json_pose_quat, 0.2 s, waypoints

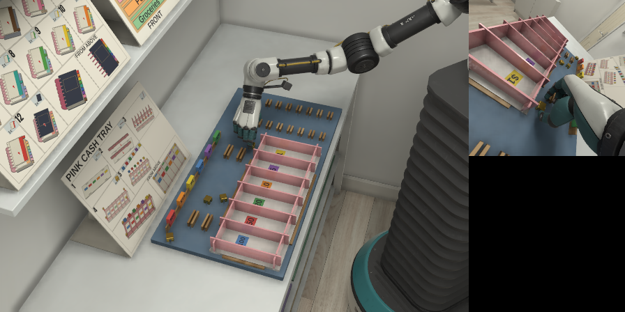R 560 -385 49, 3 3 -100, 69 72 4, 17, tips 15 24 124, 15 69 125, 6 44 75, -10 40 66, -22 39 60. Base. Camera 1199 756 1261, -32 -64 -70, -88 47 -2
{"arm": {"position": [0.560, -0.385, 0.049], "rotation": [0.007, 0.371, 0.928, 0.018], "gripper": 0.017, "thumb": [0.015, 0.024, 0.124], "index": [0.015, 0.069, 0.125], "middle": [0.006, 0.044, 0.075], "ring": [-0.010, 0.040, 0.066], "little": [-0.022, 0.039, 0.060]}, "base": [0.000, 0.000, 0.000]}

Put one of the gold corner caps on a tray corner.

{"arm": {"position": [0.560, -0.385, 0.038], "rotation": [0.003, 0.364, 0.931, 0.014], "thumb": [0.015, 0.025, 0.124], "index": [0.014, 0.069, 0.126], "middle": [0.006, 0.043, 0.075], "ring": [-0.010, 0.041, 0.066], "little": [-0.021, 0.039, 0.060]}}
